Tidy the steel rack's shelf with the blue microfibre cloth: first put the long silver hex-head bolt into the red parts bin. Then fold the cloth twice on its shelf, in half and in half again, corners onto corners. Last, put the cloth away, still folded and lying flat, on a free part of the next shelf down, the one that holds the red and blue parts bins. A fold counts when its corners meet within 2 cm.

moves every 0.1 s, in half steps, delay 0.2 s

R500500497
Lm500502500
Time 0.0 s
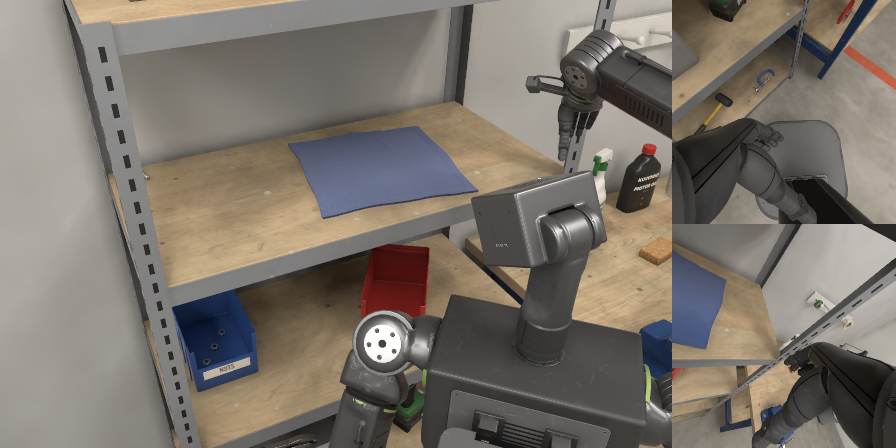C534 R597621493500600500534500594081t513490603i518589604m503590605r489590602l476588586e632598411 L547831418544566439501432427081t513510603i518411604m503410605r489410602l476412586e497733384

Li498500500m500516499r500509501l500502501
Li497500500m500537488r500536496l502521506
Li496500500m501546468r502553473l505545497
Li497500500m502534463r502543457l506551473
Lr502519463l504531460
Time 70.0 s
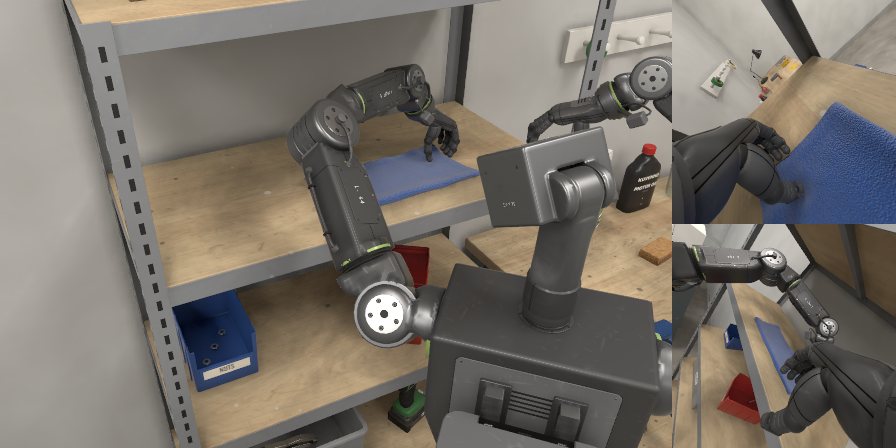C534 R594628497480598508409479537053t512506604i517572605m503572605r490572602l477574592e667627439 L554656552500600500412500453038t512486605i518436605m503436605r489435602l477434592e493610479

L496504495t500499500
L499506496
L499504496t500499500
hold
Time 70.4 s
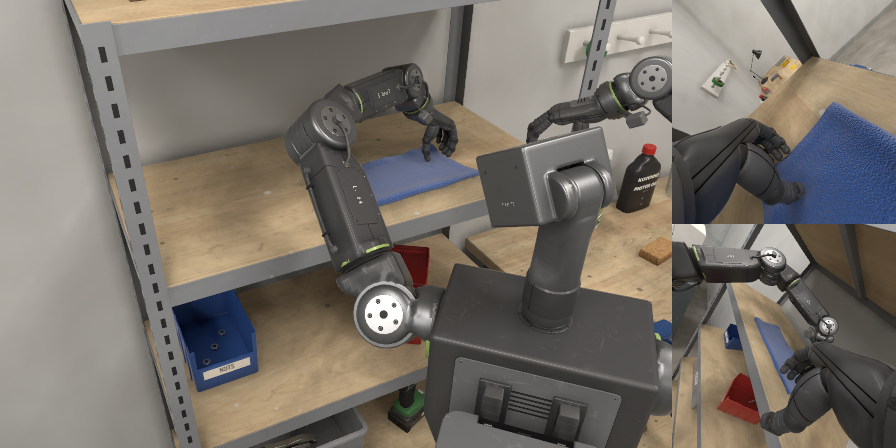C534 R594628497480598508409479537053t512506604i517572605m503572605r490572602l477574592e667627439 L553656552500600500412500453037t513486605i518436605m503436605r489435602l477434592e492610479

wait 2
Lt500497500i499502500m500502500r500503500l500503500
L500502497t500495500i499504500m500504500r500505500l500505500
Li500504500r500505500l500505500
L500504497t500495500i500504500m500504500r500505500l500505500
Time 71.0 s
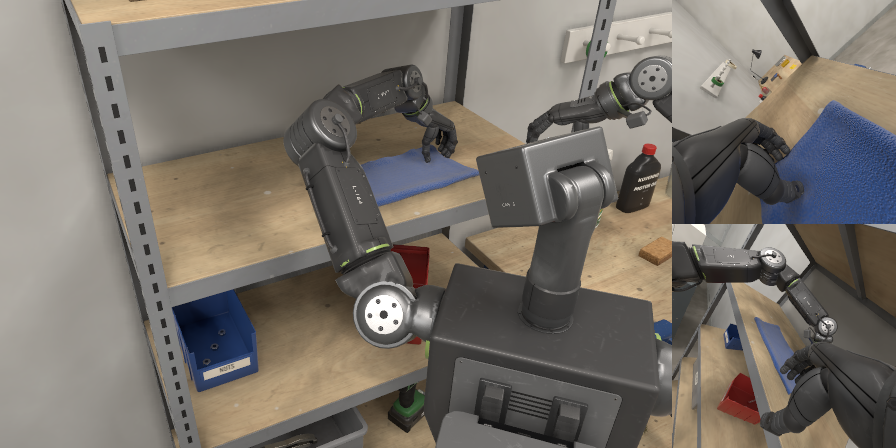C534 R594628497480598508409479537053t512506604i517572605m503572605r490572602l477574592e667627439 L553656551500600500412500453033t513484605i517438605m503438605r489438602l477437592e492610479

Lt500495500i500504500m500504500r500505500l500505500
Lt500495500i500504501m500504501r500505500l500505500
Lt500495500i500504501m500504501r500505500l500505500
L502504499t500494500i500505500m500505500r500505500l500505500
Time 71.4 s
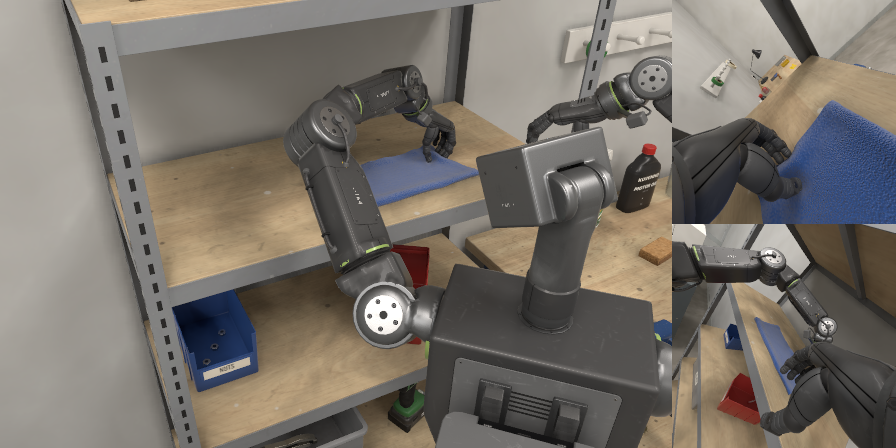C534 R594628497480598508409479537053t512506604i517572605m503572605r490572602l477574592e667627439 L553656551500600500412500452025t512480605i518443605m503443605r489444602l477443592e492610479

Lt501494500i500507500m500506500r500505500l500505500
Lt501494500i500507500m500506500r500505500l500505500
L500506497t501493500i500507500m500505500r500505500l500505500
Li500508499m500506499r500505500l501506500
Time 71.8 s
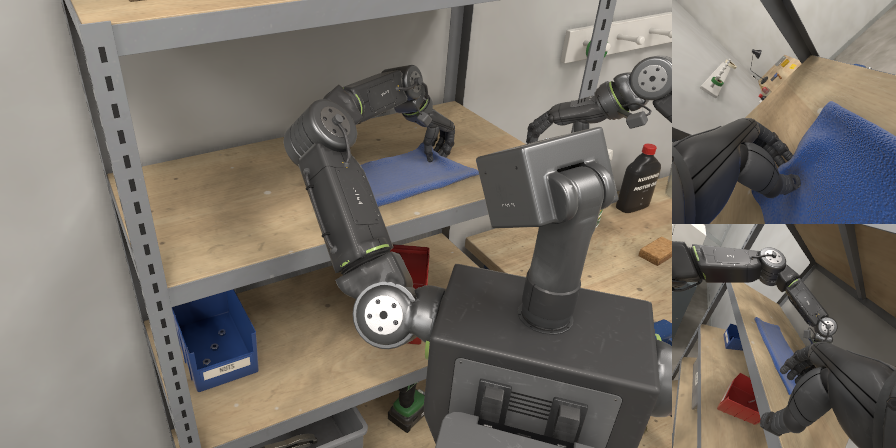C534 R594628497480598508409479537053t512506604i517572605m503572605r490572602l477574592e667627439 L553656551500600500412500452015t512477605i518449606m503449606r489450602l476449592e492610479

L502504499t501497499i500508499m500506500r500505500l501506500
Li500508499m500506500r500505500l500506500
Li500507498m500506500r500505500l500505500
Li500506498m500507499r500506500l500504500
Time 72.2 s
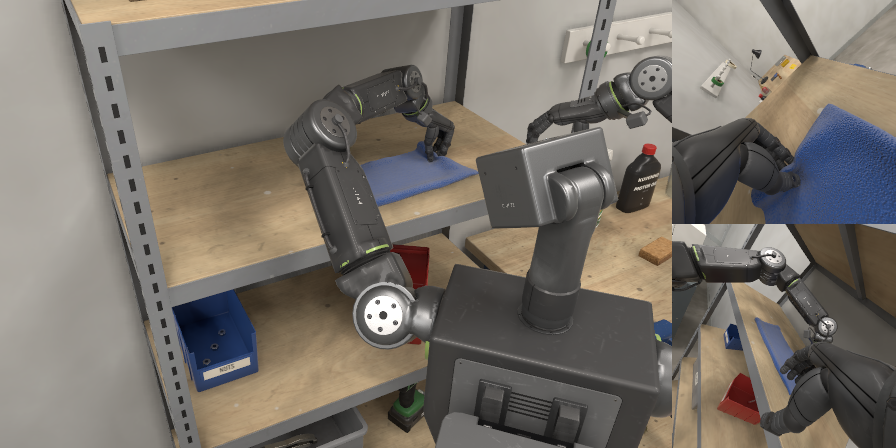C534 R594628497480598508409479537053t512506604i517572605m503572605r490572602l477574592e667627439 L553656551499600500412500453009t512477605i518456606m503455606r489456602l477456592e492610479

L499504496t501490498i499503499m500502499
Lt501481495i499507497m501503497
Lt502474491i498511495m501505496
L500504497t503473491i498512495
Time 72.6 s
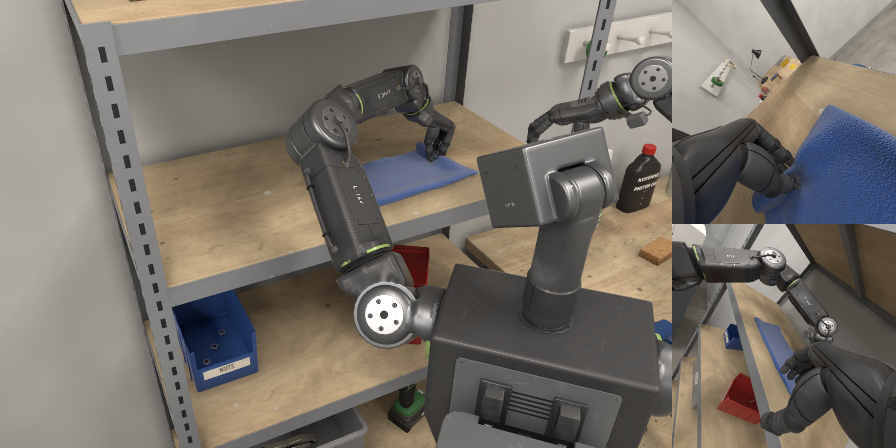C534 R594628497480598508409479537053t512506604i517572605m503572605r490572602l477574592e667627439 L553656551499600500412500453007t512478605i518458606m503458606r489461603l477460592e492610479

hold
L500504497
L498504497i502513495m501507497
L494504495
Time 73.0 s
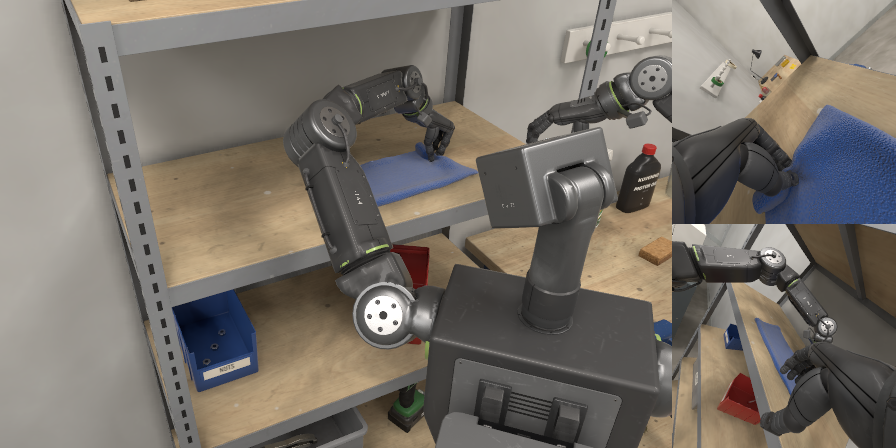C534 R594628497480598508409479537053t512506604i517572605m503572605r490572602l477574592e667627439 L553656551500600500412500453004t511474605i514458605m503458605r489461603l477460592e492610479

L492506493t503475491i501514494
L491504492m501508496
L491504492t502475491
L490504493
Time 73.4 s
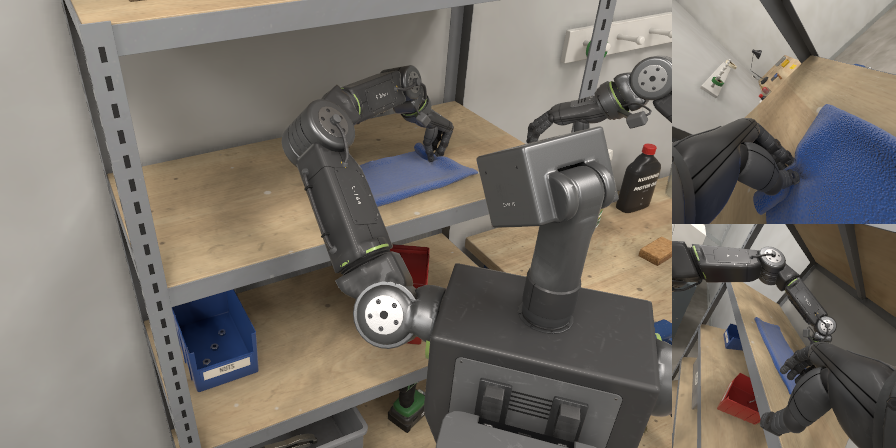C534 R594628497480598508409479537053t512506604i517572605m503572605r490572602l477574592e667627439 L552656551500600500412500453004t512473605i517457606m503457606r489461603l477460592e491610479

L491504494
L491506494
L491506494m500509496
R500500497 L491504492
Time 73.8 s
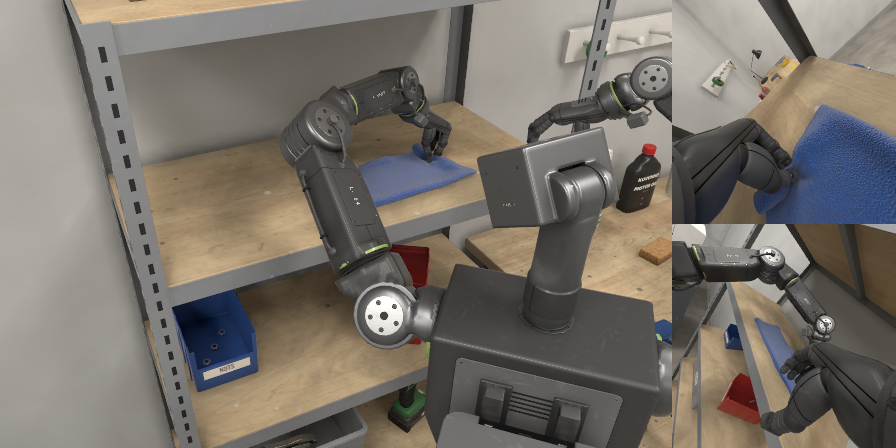C534 R594628497480598508409479537053t512506604i517572605m503572605r490572602l477574592e667627439 L551656550500600501412500453003t512473605i515456606m504457606r489461603l477460592e490610478

L491504492
L494506495
L495506496
hold
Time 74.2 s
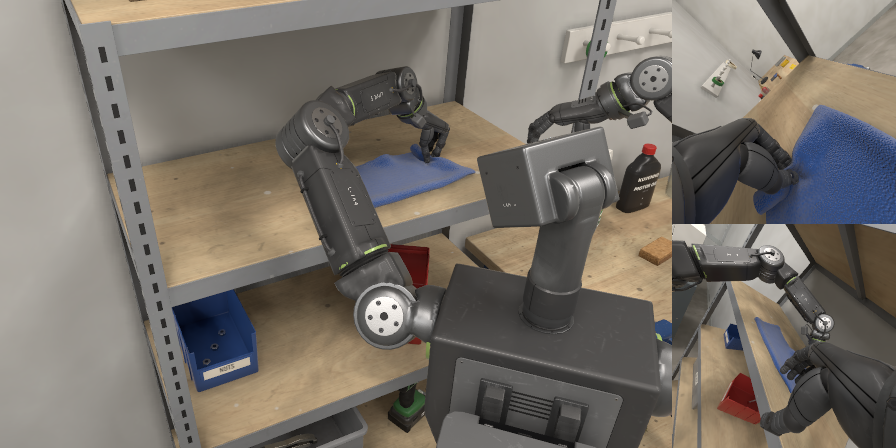C534 R594628497480598508409479537053t512506604i517572605m503572605r490572602l477574592e667627439 L550656549500600501412500453003t512473605i515456606m504457606r489461603l477460592e489610477

hold
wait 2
L491486494500500497500
L483468491501500494500
L469438483504500489500
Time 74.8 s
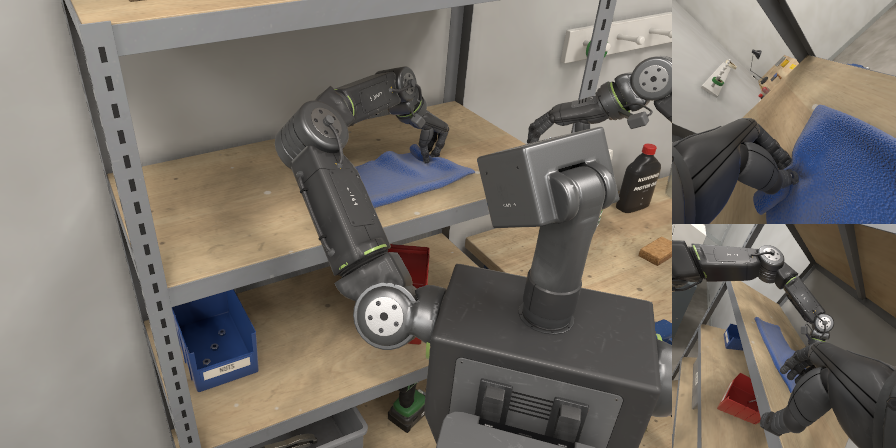C534 R594628497480598508409479537053t512506604i517572605m503572605r490572602l477574592e667627439 L549656549500600500412500453003t512473605i515456606m504457606r489461603l477460592e488610477

L455416474508500487500
L435414461510500480500
L418426452513502475500
L405444444514502469500t503475490
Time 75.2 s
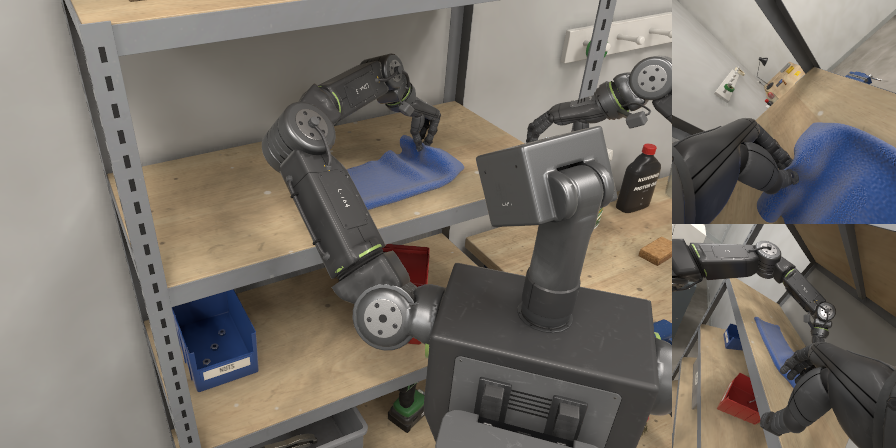C534 R594628497480598508409479537053t512506604i517572605m503572605r490572602l477574592e667627439 L544646547506600503412507453003t512473605i515456606m504457606r489461603l477460592e484609473

L400458445516502468500e390572441
L415470451512502473500e409576453
L437480463508502481500i501516493
L467490477504502489500
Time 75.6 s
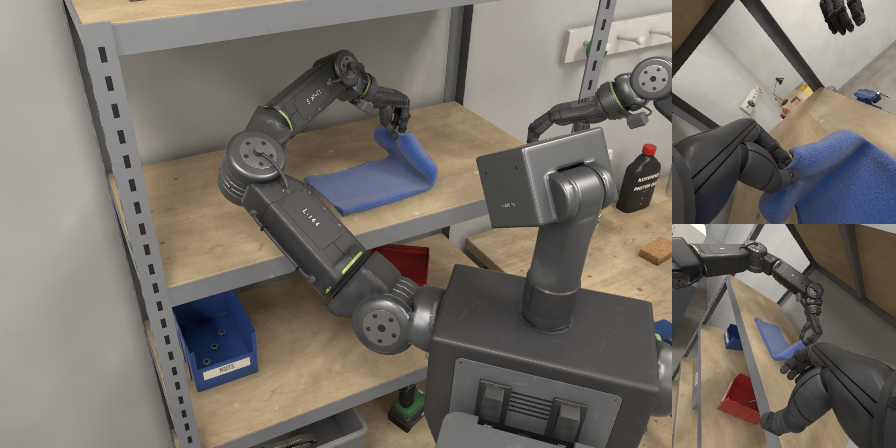C534 R594628497480598508409479537053t512506604i517572605m503572605r490572602l477574592e667627439 L527635537526596514415529455003t512472605i515456606m504457607r489461603l477460592e461619460

L489494488
hold
hold
hold
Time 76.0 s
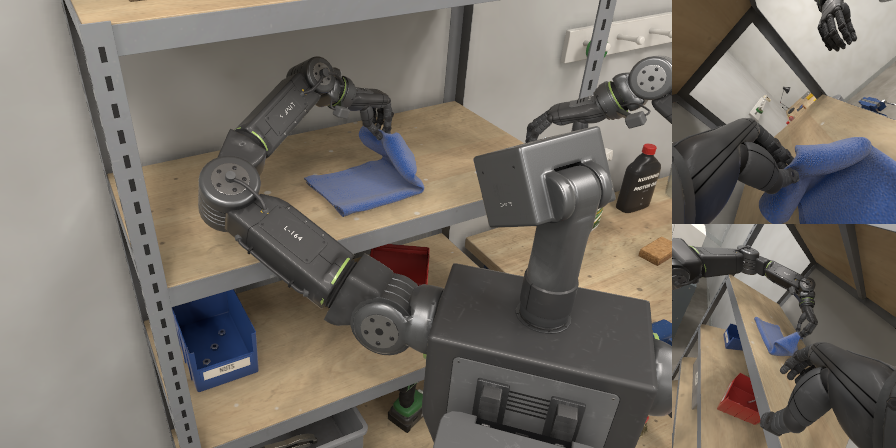C534 R594628497480598508409479537053t512506604i517572605m503572605r490572602l477574592e667627438 L522634535531594515417534457003t513472605i518456606m504457607r489461603l477460592e457624457

hold
hold
hold
hold
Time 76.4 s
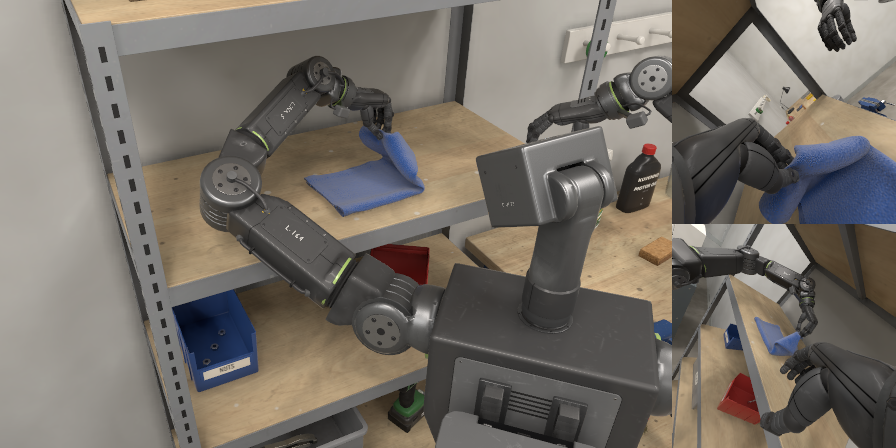C534 R594628497480598508409479537053t512506604i517572605m503572605r490572602l477574592e667627439 L522634535531594515417534457003t513472605i518456606m504457607r489461603l477460592e457624457

hold
hold
hold
hold
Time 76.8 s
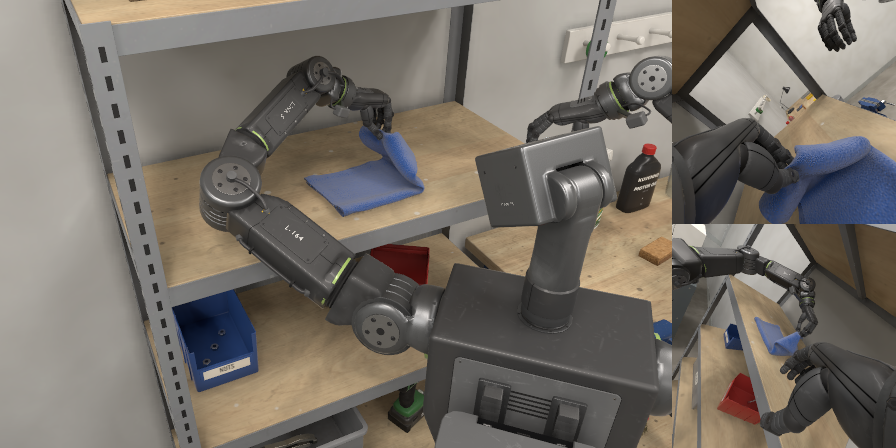C534 R594628497480598508409479537053t512506604i517572605m503572605r490572602l477574592e667627439 L522634535530594515417534457003t513472605i518456606m504457607r489461603l477460592e457624457

Le506484495
L504500495e515460483
Le523438475
Le533426470
L501496494e541424471
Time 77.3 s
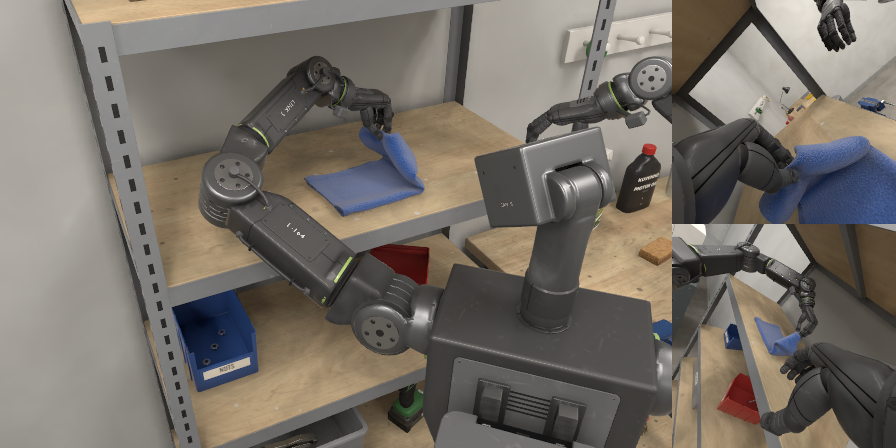C534 R594628497480598508409479537053t512506604i517572605m503572605r490572602l477574592e667627439 L523634535531594515416534457003t513472605i518456606m504457607r489461603l477460592e459619455

Le548426474
Le554428479
L499498498e553436484
Le540458493
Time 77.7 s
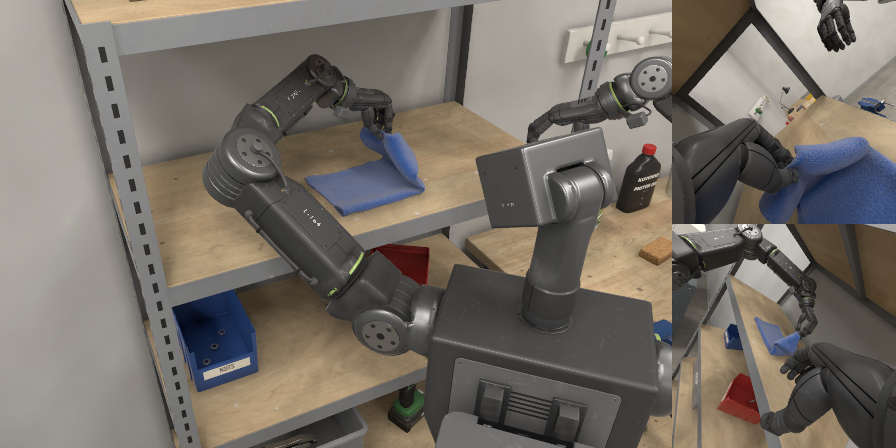C534 R594628497480598508409479537053t512506604i517572605m503572605r490572602l477574592e667627439 L523634535531594515416534457003t513472605i518456606m504457607r489461603l477460592e466606450

hold
hold
hold
L498500494
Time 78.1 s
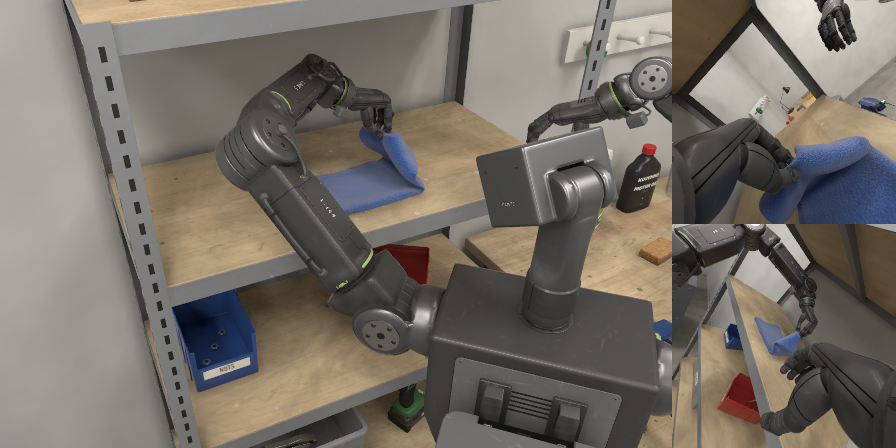C534 R594628497480598508409479537053t512506604i517572605m503572605r490572602l477574592e667627439 L522634535530594515417534457003t513472605i518456606m504457607r489461603l477460592e471601448

L488506487502500496500
L470514477506502491500
L442528464511502484500
L421540452513504478500
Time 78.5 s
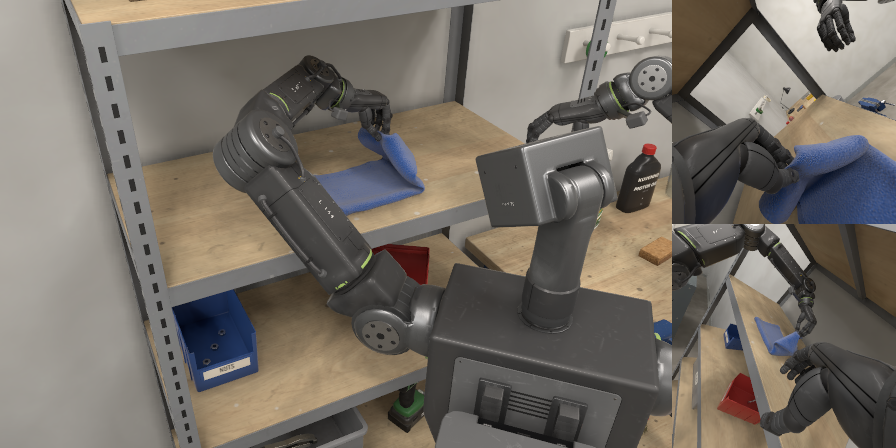C534 R594628497480598508409479537053t512506604i517572605m503572605r490572602l477574592e667627439 L521635534532594516417535457003t513472605i518456606m504457607r489461603l477460592e470601448

L416548449512504476500i498516493
L424552453509504476500
L440554460506504478500
L452552466503502480500
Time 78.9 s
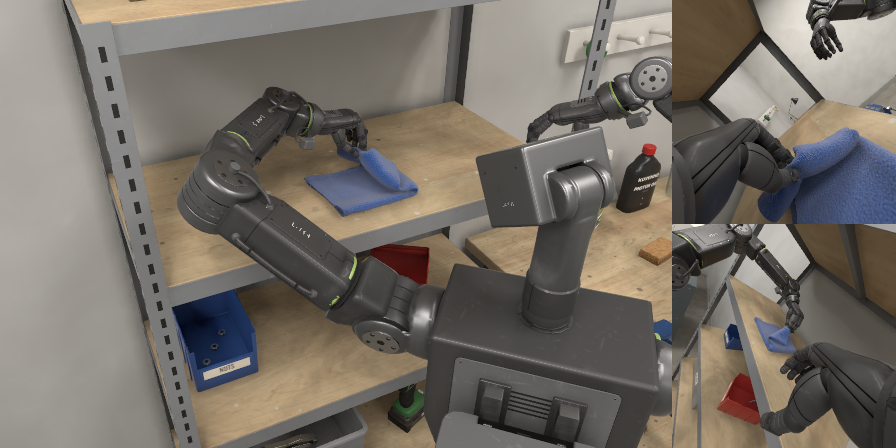C534 R594628497480598508409479537053t512506604i517572605m503572605r490572602l477574592e667627439 L506643526545586523423551462003t513472605i518456606m504457607r489461603l477460592e454616437

L463542475502500486500
L473530481500500490500
L483516485
hold
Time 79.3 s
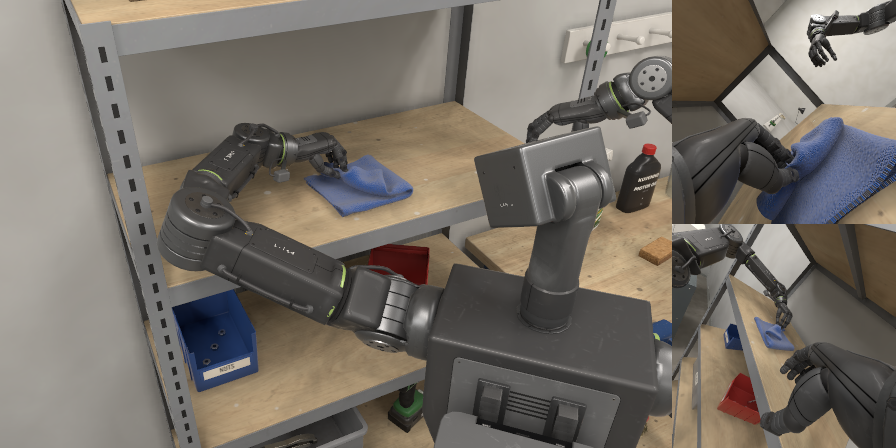C534 R594628497480598508409479537053t512506604i517572605m503572605r490572602l477574592e667627439 L499650522554580524428559463003t514471605i519455606m504456607r489461603l477460592e449625432

L498500494500500500500
hold
hold
Lt502478491i498516493m500509495
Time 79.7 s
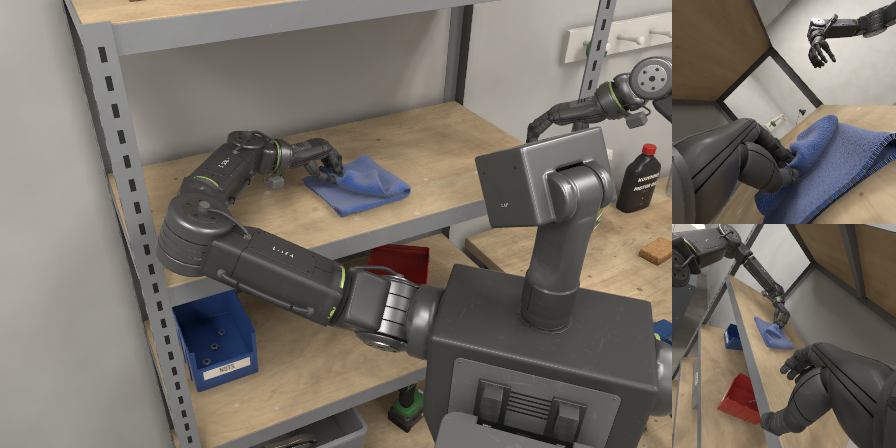C534 R594628497480598508409479537053t512506604i517572605m503572605r490572602l477574592e667627439 L498651522555580524429560463003t513471605i519455606m504456607r489461603l477460592e448625432

Lt501487496i499506498m499500498r499492501l498494501
Lt500507500i501487501m499487500r499480502l497478502
Lt500520500i501478500m499471500r498470500l499471501
Lt499523499i500475498m500476498r501475499l501476499
Lm500486498r502486498l502487498
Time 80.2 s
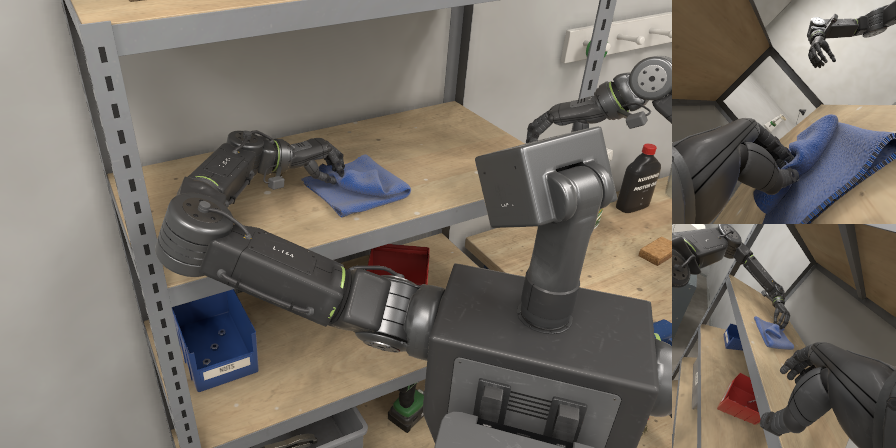C534 R594628497480598508409479537053t512506604i517572605m503572605r490572602l477574592e667627439 L498651522555580524429560463021t513478605i518445607m503443607r488443604l474441594e448625432

Lt500507500i500492499m500496499r502494499l502493498
Lt500503500
Lt500502500m500499500
L500500497
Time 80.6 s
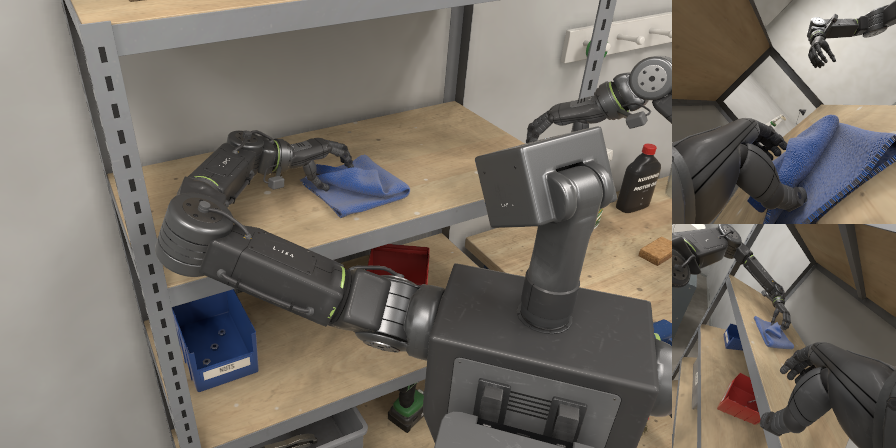C534 R594628497480598508409479537053t512506604i517572605m503572605r490572602l477574592e667627439 L498651522555580524429560463052t513492604i518428605m503428606r490428602l476427592e448625432

Lt500503500
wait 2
L500494493499500506500
L494486489497500512500
L491476484493498520500
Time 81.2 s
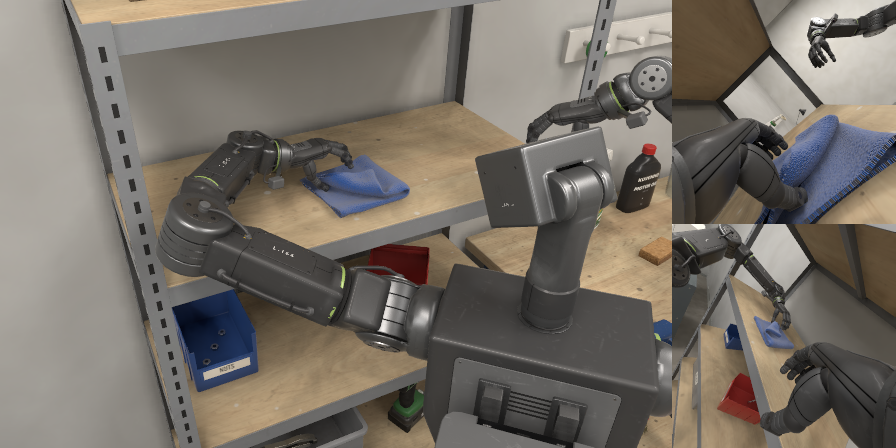C534 R594628497480598508409479537053t512506604i517572605m503572605r490572602l477574592e667627439 L498651522555580524429560463053t513493604i518428605m503428605r490428602l477426592e448625432

L489464478490496530500
L492446473488496534500t500499500
L500432470487496535500
L505434474486496528500
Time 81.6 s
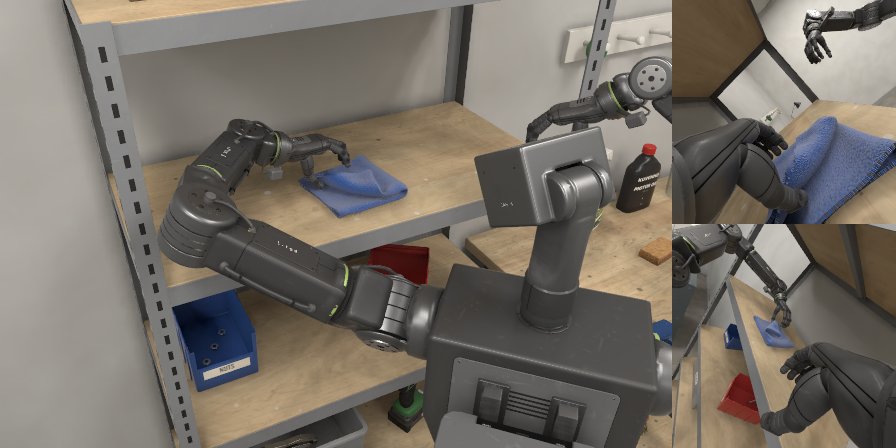C534 R594628497480598508409479537053t512506604i517572605m503572605r490572602l477574592e667627439 L496648519543588521422548460055t513495604i518428605m503428605r490428602l477426592e453615429

L506448478489498521500e535456493
L505468486494498512500e516480498
hold
hold
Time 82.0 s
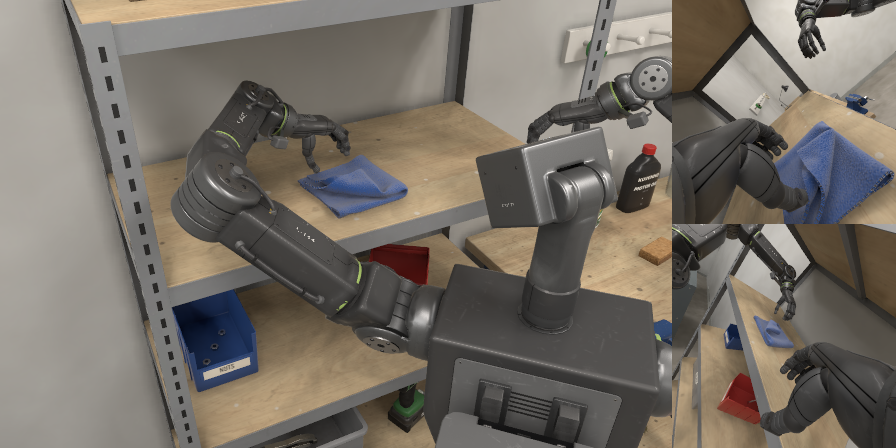C534 R594628497480598508409479537053t512506604i517572605m503572605r490572602l477574592e667627439 L496637515528595514416531455054t513494604i518428605m503428605r490428602l477426592e460606427

hold
hold
hold
hold
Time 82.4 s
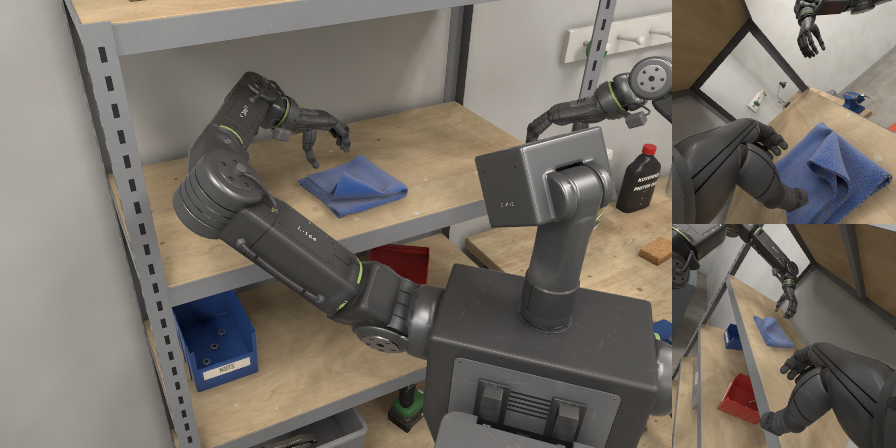C534 R594628497480598508409479537053t512506604i517572605m503572605r490572602l477574592e667627439 L495637515527595514416530454054t513494604i518428605m503428605r490428602l477426592e460606427

hold
hold
hold
hold
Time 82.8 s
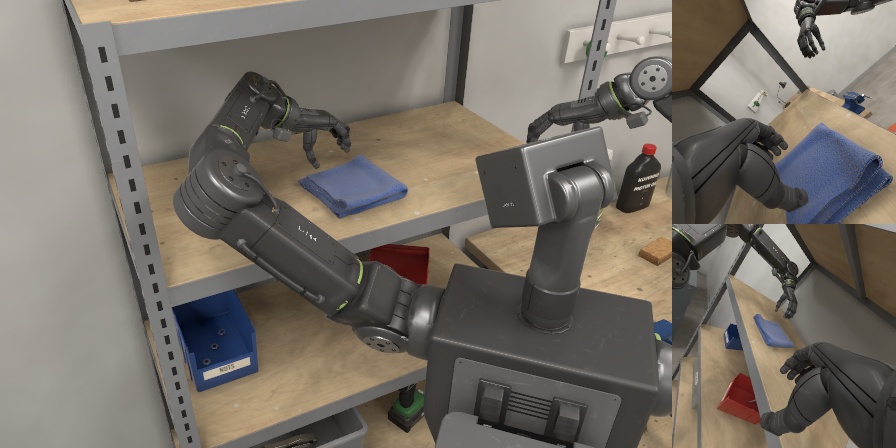C534 R594628497480598508409479537053t512506604i517572605m503572605r490572602l477574592e667627439 L496637515527595514416530455054t513494604i518428605m503428605r490428602l477426592e460606427

hold
L502510493496498505500t500494500i500505500m500505500r500505500l500505500
L502524493492496513500e506494505
L501542492488494524500t500495500i500505500m500505500r500505500l500505500e506496508
L501556492485492529500t500497500i500501500m500501500e504498512
L501564492485492527500t500490499i500505499m500503499e498504514
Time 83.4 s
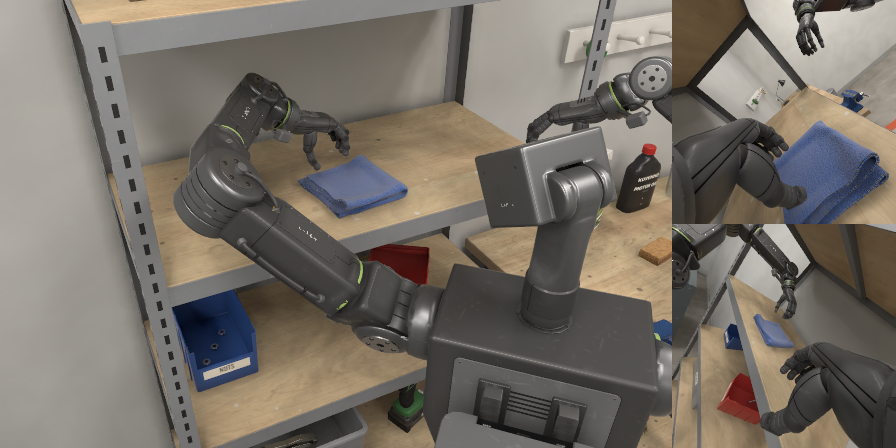C534 R594628497480598508409479537053t512506604i517572605m503572605r490572602l477574592e667627439 L495639515522597512416525453045t513489604i518432605m503432606r490432602l477431592e461605427

L501562494489494518500t500499500i500501500m500501500e491512514
L502550496494496512500t500492499i500506499m500504499e491512512
L502538496496498508500t500504500i500499500m500500501
L502522496m500499500
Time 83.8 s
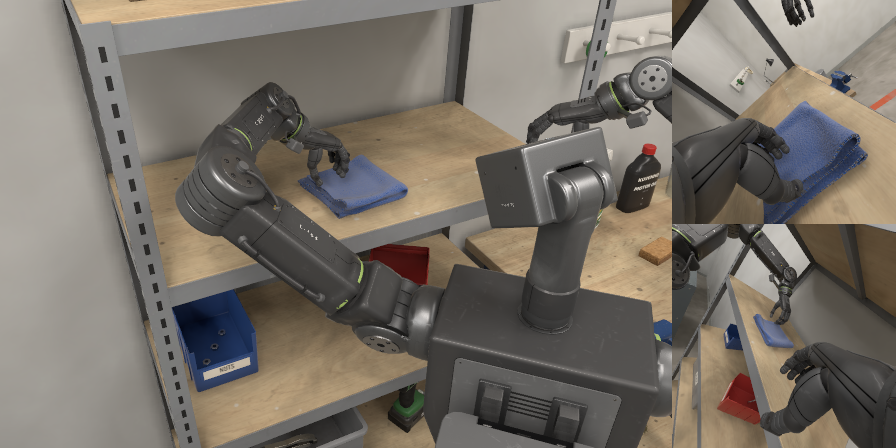C534 R594628497480598508409479537053t512506604i517572605m503572605r490572602l477574592e667627439 L495649514509600505415510448036t513483604i518436605m503434605r490434602l477432592e460606428

Lt500505501
hold
hold
L502498496i500499501
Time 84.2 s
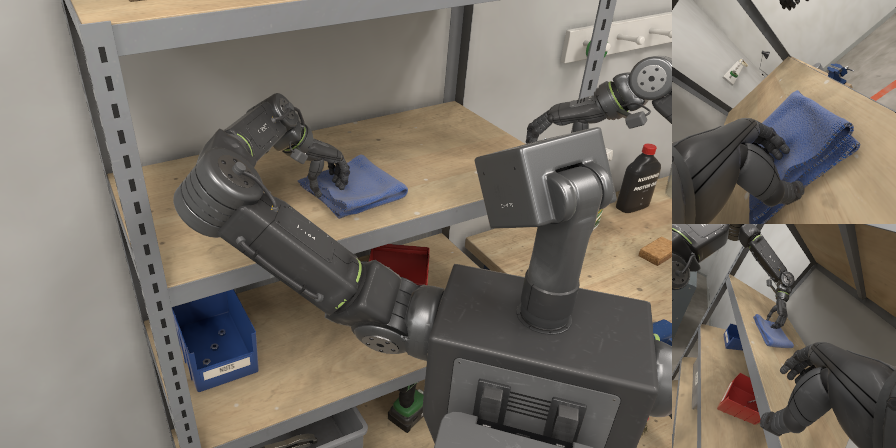C534 R594628497480598508409479537053t512506604i517572605m503572605r490572602l477574592e667627439 L495654514505600503415506447039t513487604i518436605m503435605r490434602l477432592e460607429

hold
Lt500494499i500504500m500505500r500505500l500504500
L504500499t500494500i500506500
L507500500i500506500r500505500l500504500
L507500500t500496500i500505500m500505500r500506500l500505500
L507498500t500496500i500506500m500505500r500506500
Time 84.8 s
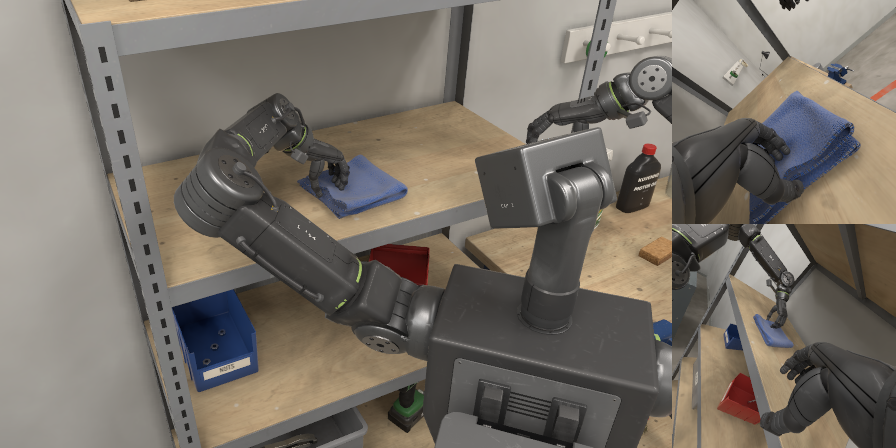C534 R594628497480598508409479537053t512506604i517572605m503572605r490572602l477574592e667627439 L495654514505600503415506447031t513482604i518439606m503438605r490438603l477436592e460607430

L507498500t500496500i500506500m500504500r500506500l500505500
L507498500t500496500i500506500m500505500r500506500l500505500
L507500500t500495500i500507500r500506499l500505500
L507500500i500507500m500504501r500506499l500506500
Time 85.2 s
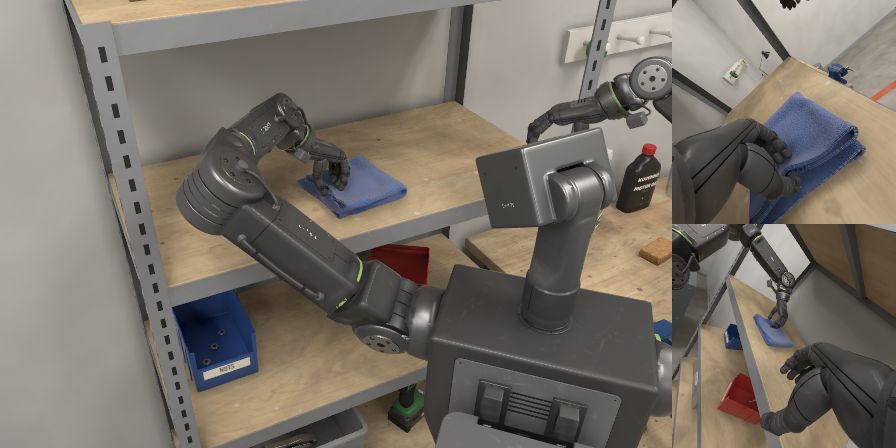C534 R594628497480598508409479537053t512506604i517572605m503572605r490572602l477574592e667627439 L496654515505600503415506447021t513478605i518445606m503444605r490444603l476441592e460606430

L506500501t500495500i500507499m500504500r500506500l500506500
L506500501t500495500i500508499m500505500l501506500
L507500500t500494500i500508499m500505500r500505500l501506500
L507500500t500494500i500507499m500505500r500506500l500506500
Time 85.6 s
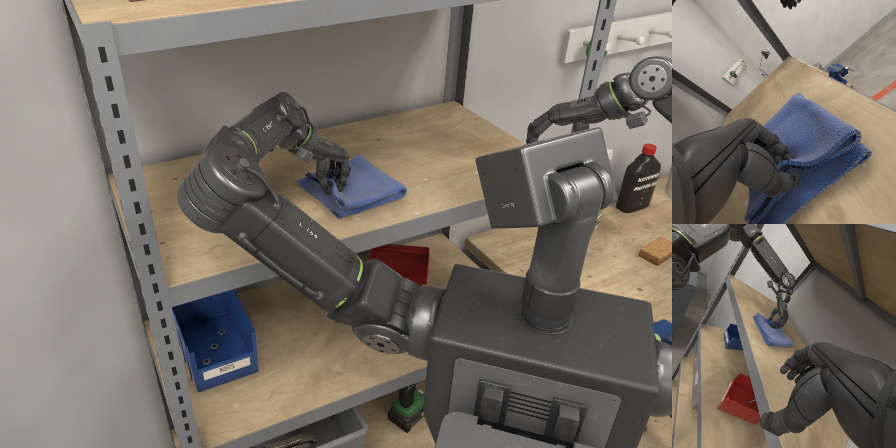C534 R594628497480598508409479537053t512506604i517572605m503572605r490572602l477574592e667627439 L497654515505600503415506447011t513474605i518452606m503449605r490451602l476449592e460606431

Lt500492499i500508498m500505500r500506500l500506500
Lt500496499m500506500r500506500l500506500
Li499504499m500506500r500505499l500505500
Lm500507499
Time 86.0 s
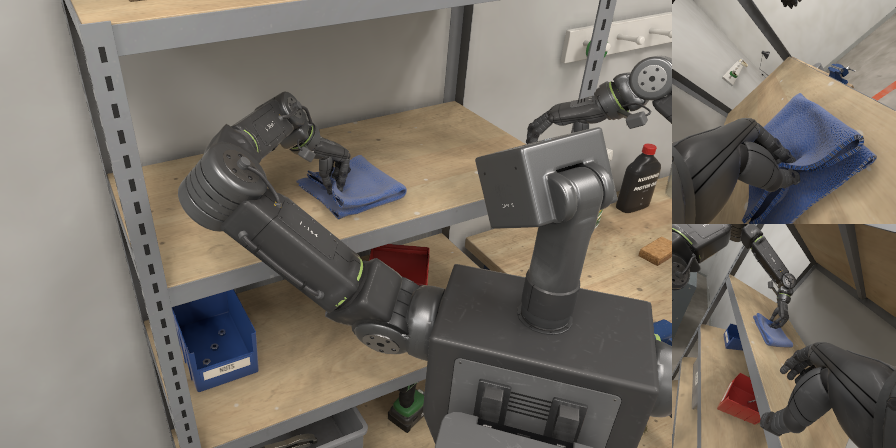C534 R594628497480598508409479537053t512506604i517572605m503572605r490572602l477574592e667627439 L498654516505600503415506447006t513474606i519456606m503454606r490458603l477456592e461606432

Lt500489497i499505498m500503498
Lt501481495i499509497m500504497
Lt502473491i499512495m501506496
Lt503471489i498513494
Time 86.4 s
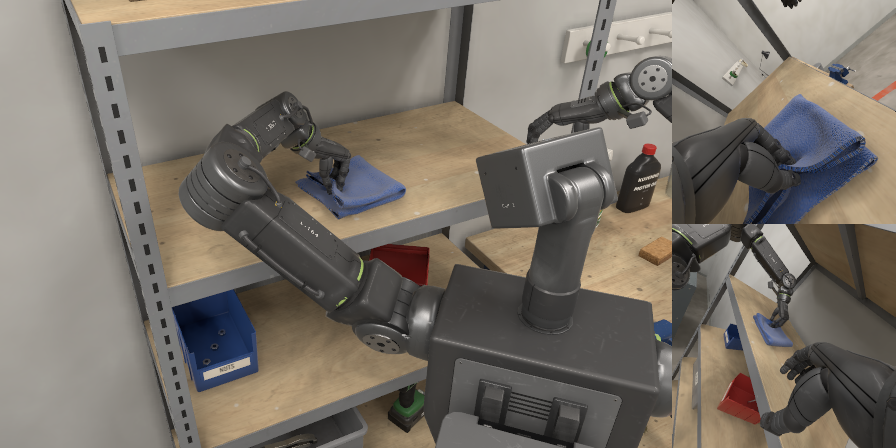C534 R594628497480598508409479537053t512506604i517572605m503572605r490572602l477574592e667627439 L498654516505600503415506447005t513475606i518458605m503457606r490462602l476460592e461606432

Lm501507497
hold
Lt502473489
L500494497
L500484497
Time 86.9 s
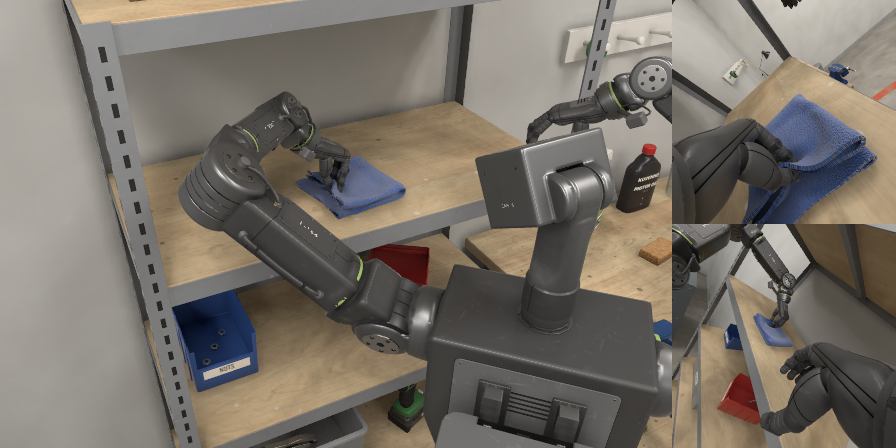C534 R594628497480598508409479537053t512506604i517572605m503572605r490572602l477574592e667627439 L498654516505600503415506447002t513472606i520458605m504457606r490462602l476460592e461606432

L500470497i496514494
L502456496m500508496e503494500
L502450496e498500501
L502454496e495504504
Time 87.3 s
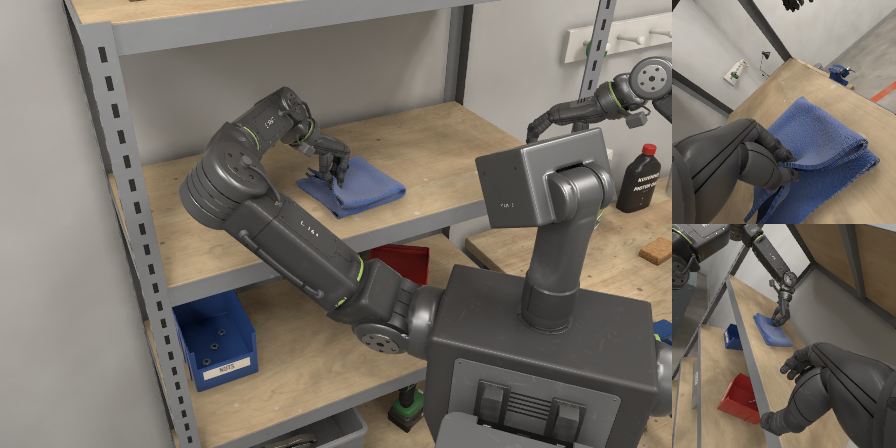C534 R594628497480598508409479537053t512506604i517572605m503572605r490572602l477574592e667627439 L498650516505600503415506447001t512471606i518458605m503457606r490462602l476460592e461605431

L502468496e496506505
L502482496
hold
hold
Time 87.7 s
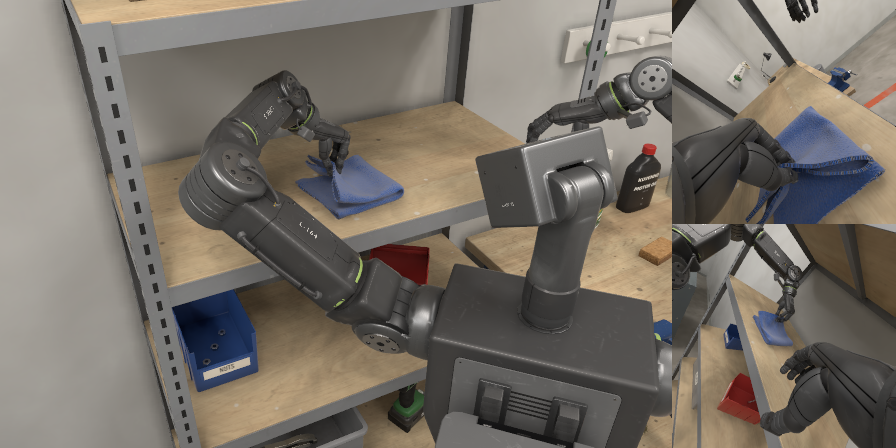C534 R594628497480598508409479537053t512506604i517572605m503572605r490572602l477574592e667627439 L498644516505600503415506447001t511471606i517458605m503457606r490462602l476460592e461606432

hold
L496502495502498499500
L490506497503498498500
L482516496505496494500
L479524496507496490500
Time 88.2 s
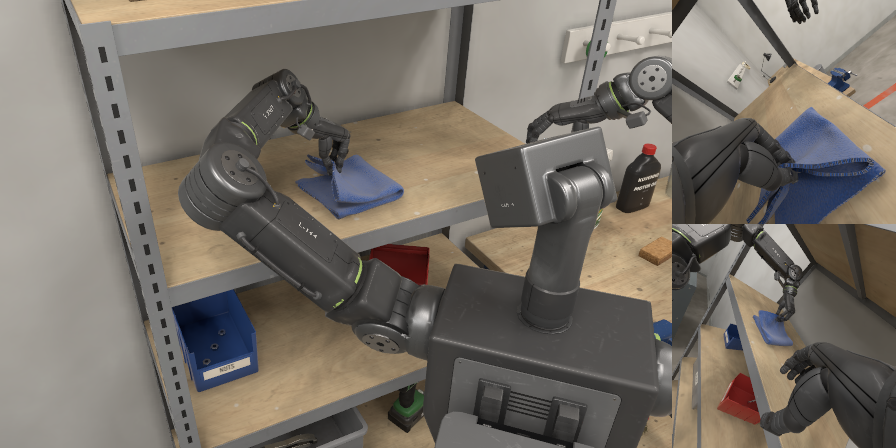C534 R594628497480598508409479537053t512506604i517572605m503572605r490572602l477574592e667627439 L498644516506600503416506446001t511471606i517458605m503457606r490462602l476460592e460606431

L484532495509496488500
L492536496507496490500
L499532496507498492500
L502522496
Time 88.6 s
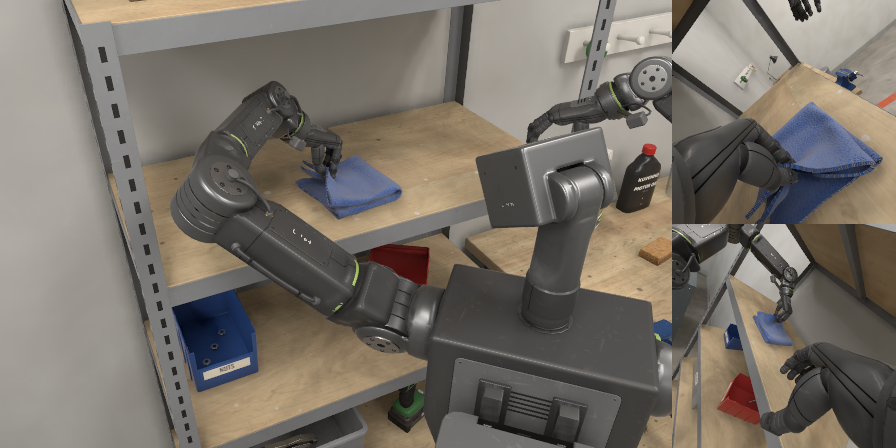C534 R594628497480598508409479537053t512506604i517572605m503572605r490572602l477574592e667627439 L495649516511599508418514445001t511471606i517458605m503457606r490462602l476460592e456611429

L502512496503500498500
L502504496
hold
hold
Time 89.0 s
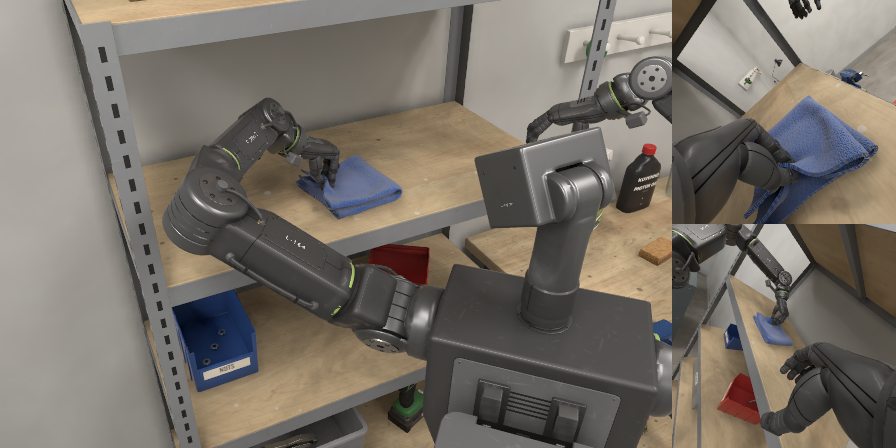C534 R594628497480598508409479537053t512506604i517572605m503572605r490572602l477574592e667627439 L494653516514598510418517445001t511471605i517458605m503457606r490462602l476460592e454613428

Lt503478492i500511496m501504498r499497501l499497501
Lt502497499i501492502m500488501r498486503l496486503
Lt501520500i501470502m500473501r497467502l497469501
Lt500528499i500466500m501472500r499468500l501467497
Lt500528498i499474498m501480499r502476497l503478496
